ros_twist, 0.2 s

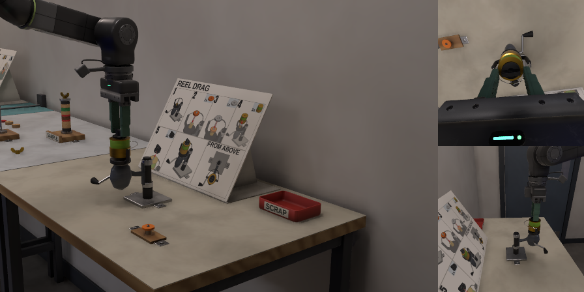R 621 228 193, 0 0 -100, -24 97 0, 42. Camera 364 -1087 469, 35 91 -23, 93 -36 1

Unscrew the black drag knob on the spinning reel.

twist: {linear: {x: -0.004, y: 0.003, z: -0.001}, angular: {x: 0.00, y: 0.00, z: -0.90}}
gripper: {position: 0.042}
